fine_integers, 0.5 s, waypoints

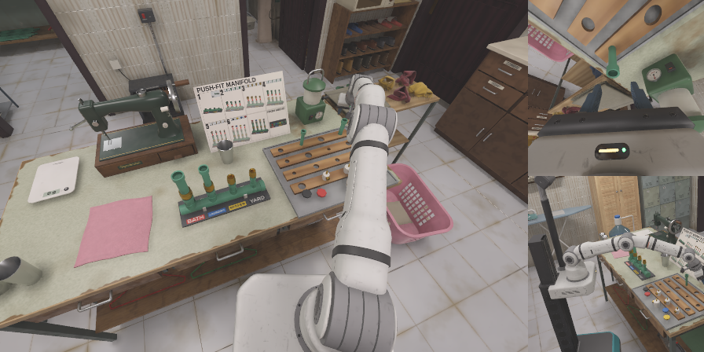R 890 -219 157, 47 -12 -88, 24 97 0, 53. Camera 0 151 805, 62 1 -78, 1 -100 0
89008,-21878,15668,3243,26215,-828,5286

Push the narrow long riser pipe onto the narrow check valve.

89723,-22723,14066,3370,26029,-864,5286
